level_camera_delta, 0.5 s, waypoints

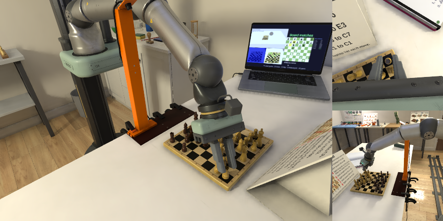R 116 374 339, 18 88 -43, -92 0 -38, 20. Camera 1169, -4 53 85, 100 7 0

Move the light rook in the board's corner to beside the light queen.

R500508501500500500495
